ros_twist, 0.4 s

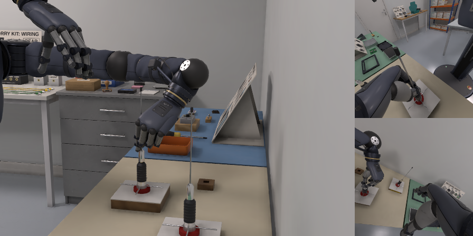R 507 -61 349, 0 0 -100, 100 0 0, 96, tips 15 -12 123, 21 106 124, 4 106 125, -13 107 122, -28 104 102. L 562 135 143, -41 12 -91, 10 99 9, 0, tips 21 -42 124, 17 -51 125, 7 -45 63, -10 -43 56, -22 -42 51. Camera 1081 -710 450, -43 87 -23, 89 45 1

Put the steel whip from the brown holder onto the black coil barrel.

right_twist: {linear: {x: 0.000, y: -0.001, z: 0.000}, angular: {x: 0.00, y: 0.00, z: 0.00}}
right_gripper: {position: 0.096}
right_thumb: {thumb_x: 0.000, thumb_y: 0.000, thumb_z: 0.000}
right_index: {index_x: 0.000, index_y: 0.000, index_z: 0.000}
right_middle: {middle_x: 0.000, middle_y: 0.000, middle_z: 0.000}
right_ring: {ring_x: 0.000, ring_y: 0.000, ring_z: 0.000}
right_little: {little_x: 0.000, little_y: 0.000, little_z: 0.000}
left_twist: {linear: {x: 0.000, y: -0.001, z: 0.011}, angular: {x: -0.01, y: 0.00, z: -0.34}}
left_gripper: {position: 0.000}
left_thumb: {thumb_x: 0.000, thumb_y: 0.000, thumb_z: 0.000}
left_index: {index_x: 0.000, index_y: 0.000, index_z: 0.000}
left_middle: {middle_x: 0.000, middle_y: 0.000, middle_z: 0.000}
left_ring: {ring_x: 0.000, ring_y: 0.000, ring_z: 0.000}
left_little: {little_x: 0.000, little_y: 0.000, little_z: 0.000}
